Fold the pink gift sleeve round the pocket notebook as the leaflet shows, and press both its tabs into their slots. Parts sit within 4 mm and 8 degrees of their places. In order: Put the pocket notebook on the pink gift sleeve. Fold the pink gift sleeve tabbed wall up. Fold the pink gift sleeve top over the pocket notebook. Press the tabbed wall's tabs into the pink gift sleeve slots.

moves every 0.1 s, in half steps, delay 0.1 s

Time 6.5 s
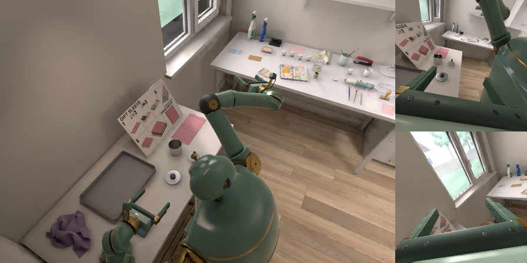C549 R557678502458507590589524539110e510666435 L457720359544529585589501454110e428769280

hold
B500498500
B499493499
R501500501 B499485498
B498478498
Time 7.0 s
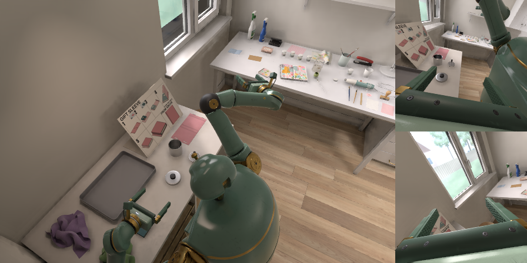C549 R558678503458507591589524539110e511666436 L458720360544529585588501453110e429769281

B497471497
R503500500 L503498500 B497464496
B496459495
B495454495
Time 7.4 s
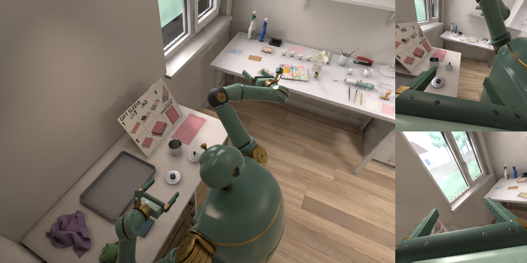C549 R570678516459507591589524538110e523666450 L468720374545529584588501452110e438769296

B495449495
B495446494
B495444493
B495444494
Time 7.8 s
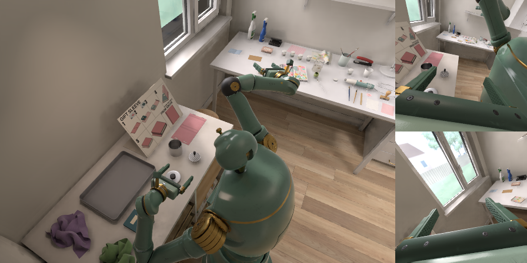C549 R587678534461507592590524537110e539666469 L483720394547529583587501451110e452769317

B494443494
B494444494
B495446494
B496448494
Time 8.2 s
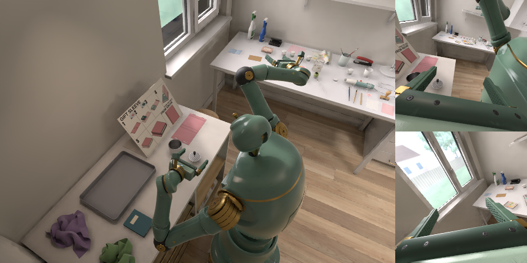C549 R606678552462507592590524535110e556666488 L499720414548529582586501449110e466769337

B496453495
B496458495
B496463496
B497469497
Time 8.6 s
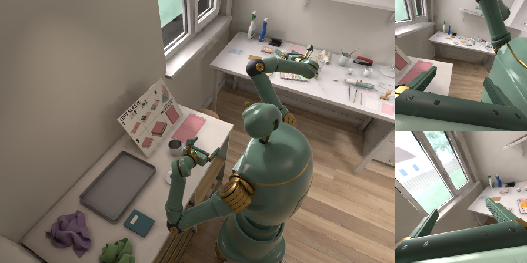C549 R620679566464507593591524534110e569666503 L511720430550529582585501448110e477769353

B498476497
B499484498
B499491499
hold
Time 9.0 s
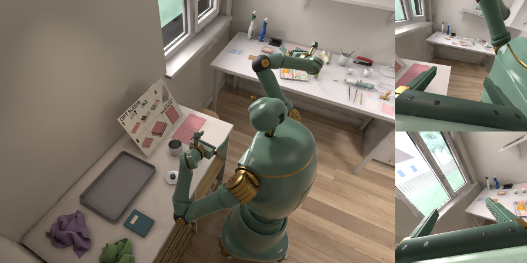C549 R626679572464507593591524533110e575666509 L516720437550529581585501447110e482769360

hold
hold
hold
hold
hold
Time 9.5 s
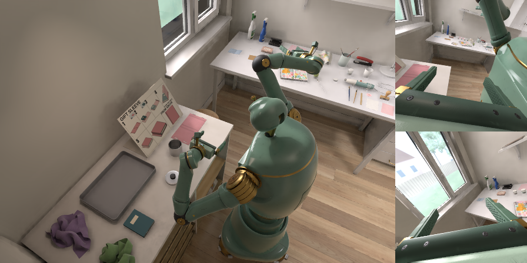C549 R626678572464507593591524533110e575666509 L516720436550529581585501447110e482769360

R497494506501504496460 L489500506498500496494
R495486514502508489460 L477504516500500492500
R487476526505512480460 L461518527502500489500
R482466535507518471500 L452536529505498488500
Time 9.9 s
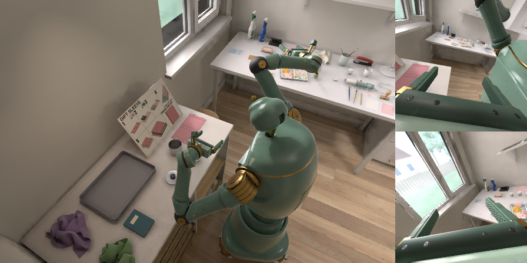C549 R625677574469508595594519530110e572669511 L513721439551527581585497447104e483770360

R471456544513524463500 L454560517515496492500
R464450551517528455460e443620532 L466578501527494498500e599578458
R458450551521532451476e453624524 L478584480534488502500e628580447
R458450548524532451500e464622518 L487582461535486503500e643566439
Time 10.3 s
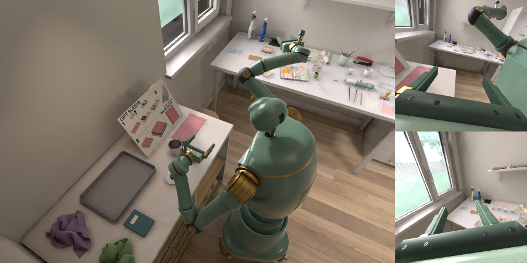C549 R617666586492505600598483509050e559696519 L503738440549510587587502451104e503786351

R455456540528532452500e472624512 L489572447535484503500
R453464530532532453500e480626506 L486562435535484500500
R450476516536530455500e490628499 L487550420534484499500
R451484503536530455500e500628494 L489540406535482500500
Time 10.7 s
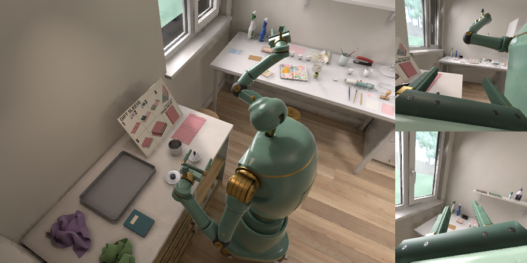C549 R608660593511487599587454485050e555715521 L500751429539489591592513462104e526792342

R447490492538528456500e510628490 L502530395537480501500
R443496485538528456500e519624485 L511524388538478500500
R442502477538528456500e528618482 L511514391541478500500
R442506468541528456500e536612479 L503506394545478498500
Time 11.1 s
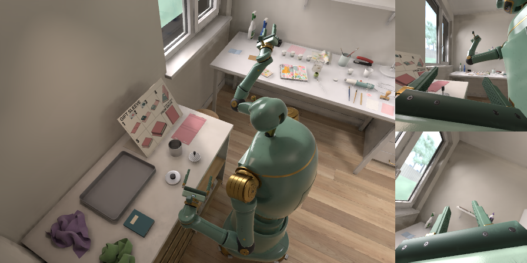C549 R594659591521454586559436451050e558747517 L501758403522461590597521485104e558790336

R443512461541526456500e544602478 L487492396546480494500
R443514456539524455500e547592478 L473478396548480492500
R444516451539524455500 L458462398546478488500
R441520451539524455500 L442452403543474483500
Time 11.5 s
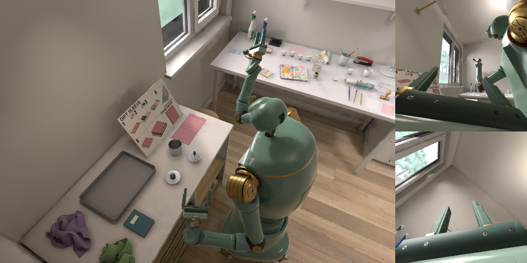C549 R582662582515426565526439425050e567767512 L495754381504433574598516509104e565790341

R441520451539524455500 L424446414536472479500
R441522451541524456500 L409444427530472476500
R440526450541524456500 L399448442526468472500
R439528451541524456500 L395456455522466471500
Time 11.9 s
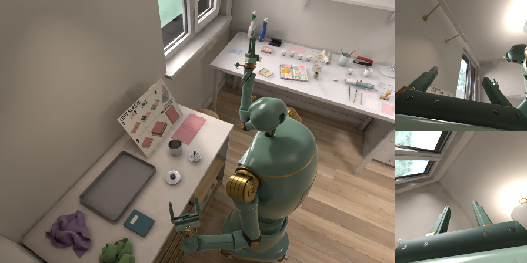C549 R569668572496409541494459409050e575777508 L476744365476421557594495532104e561794346

R440530453544524456500e543526501 L394462467519464471500
R440532453544524456500e547522508 L393470477513464471500
R440536453542524457500e547516511 L393478486509464470500
R439538454544522459500e546512515 L394482491505464472500
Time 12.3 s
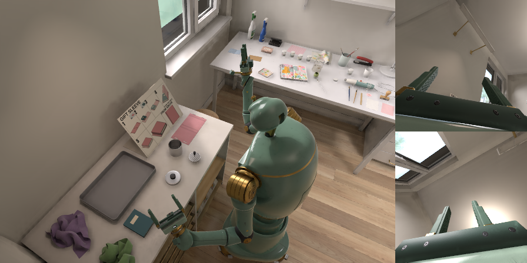C549 R555675562471406515470494405050e584782508 L453738360447425540579473555104e552796351

R439542457547522459500 L395486496502464472500
R442548460548520460500 L398490501499464472500
R443552461549518461500 L407498509499466472500
R445554463551518463500 L414508519497468470500
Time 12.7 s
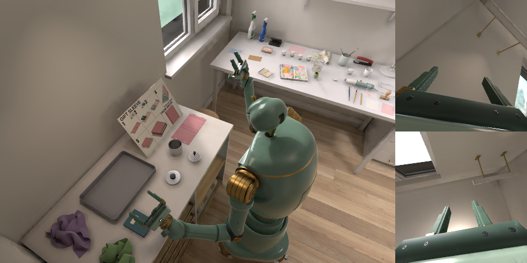C549 R544684555448415494461530413050e591783511 L434737360427436526559461571104e543797352

R446558467552516464500 L425522526496468469500
R449562469554512465500 L435536529497470468500
R454566473554512465500 L443548532494472465500
R455568475555510467500e538478535 L452554534490474464500e464488477
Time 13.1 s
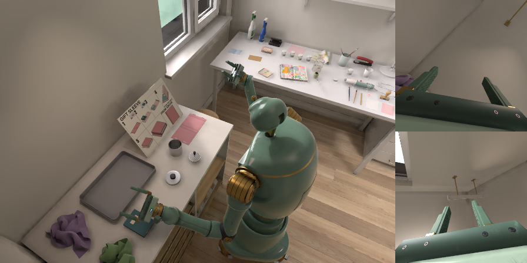C549 R531699547424442471468573439050e600780518 L416745366409459506527454585104e532796350

R455570478555508467500 L465554535486478462500e464488480
R457570482554508468500 L475548536482480461500
R460572482555508470500 L480544530480484457500
R463574484555506470500 L480540525480490454500
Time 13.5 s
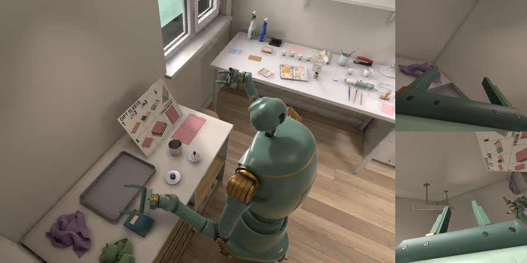C549 R523713543413472460483594471050e605776523 L411755373402483496503460592104e527794348

R464574489555504470500 L481538518480496451500
R464574491555504470500 L485532513481498450500
R466574493555504470500 L495530509481504450500
R470576494555504470500 L502528504483510451500e456482503
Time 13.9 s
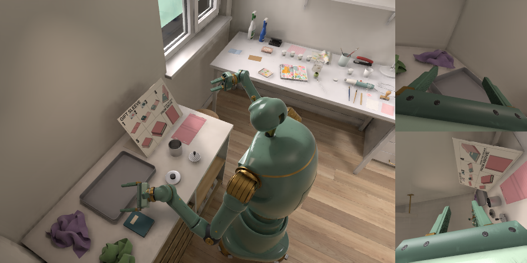C549 R513731541410514460508598517050e607770529 L407764376403521493488479597104e513789345

R472574495555502470500 L507528498484516453500
R472574498555502470500 L511530491485520454500
R475574501554500471500 L512534484487528458500
R476574502554500471500 L513536480490534461500
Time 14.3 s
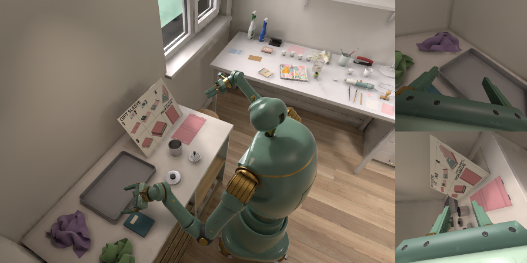C549 R507748541417549473529579554050e605766532 L409771375414551502499494600104e506784341

R476574502557500471500e472496498 L517538475493538463500e497468448
R477572504557500471500e469500493 L523538472494542468500e505470445
R479568505553498472500e470502491 L529530469495542473500e509468443
R482564505551498474500e471504490 L536520467492540476500e509466446
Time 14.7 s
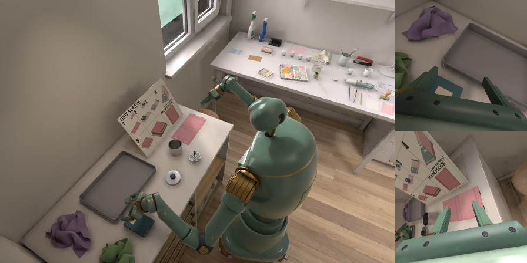C549 R502764542431572498542543580050e599766531 L413778369432570522527497596104e506777329

R485554505544500478500 L537508472492534479500e504466455
R489542503535500483500 L532502478489526482500
R493528502524500486500 L522498485490516488500
R496516502515500492500 L515498492493508490500
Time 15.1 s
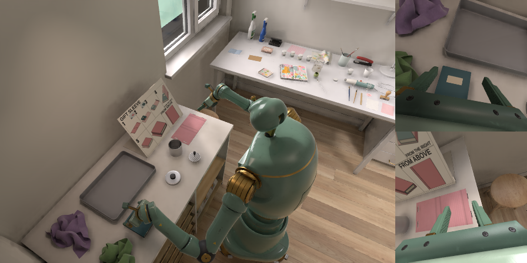C549 R499774543441579518545514588050e594767529 L420779364446580528546500589104e507770321

R499508501 L510498495
hold
L500498500500500500500
hold
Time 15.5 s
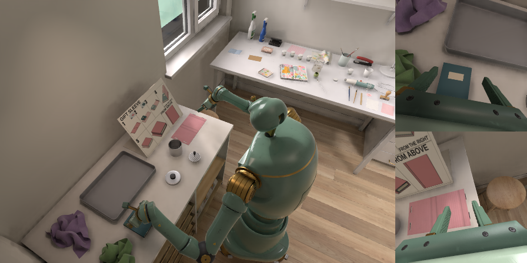C549 R499775543442579520545511588050e594767529 L421779363449581527547500588104e506769320

hold
hold
R503498500
hold
L501500499
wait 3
L508512491499500499500
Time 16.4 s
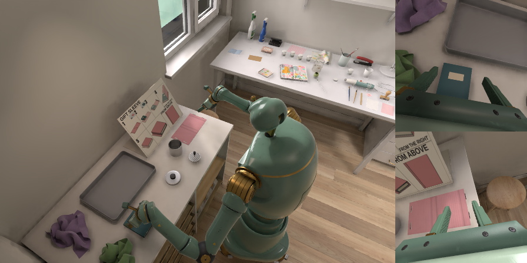C549 R499775543442579520545511588050e594767529 L421779363449581527547500588104e506769320

L515526484497498494500
L518536481497498492500
L516542480497498492500
L511540488495498493500e514516508
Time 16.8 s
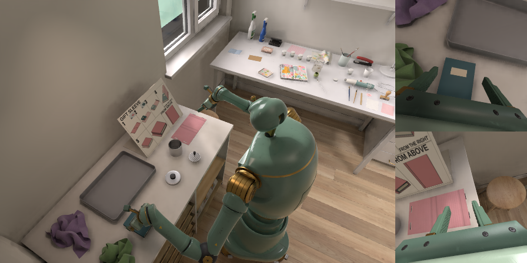C549 R499775543442579520545511588050e594767529 L423785360452584525546500589104e510771319

L507534495497500494500
L503526500498500496500
L501518499497500497500
L500508500499500499500
